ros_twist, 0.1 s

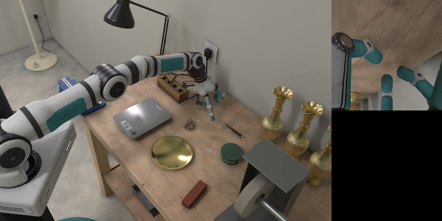R 666 573 30, 43 4 -90, 85 33 42, 30, tips 0 -23 133, 113 -37 129, 14 18 132, -13 19 133, -113 -36 129. Camera 574 -495 986, -8 72 -69, 99 11 0

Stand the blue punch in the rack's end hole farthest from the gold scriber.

twist: {linear: {x: 0.044, y: -0.059, z: -0.002}, angular: {x: -0.03, y: 0.03, z: 0.00}}
gripper: {position: 0.030}
thumb: {thumb_x: 0.000, thumb_y: 0.000, thumb_z: 0.000}
index: {index_x: 0.000, index_y: 0.000, index_z: 0.000}
middle: {middle_x: 0.000, middle_y: 0.000, middle_z: 0.000}
ring: {ring_x: 0.000, ring_y: 0.000, ring_z: 0.000}
little: {little_x: 0.000, little_y: 0.000, little_z: 0.000}
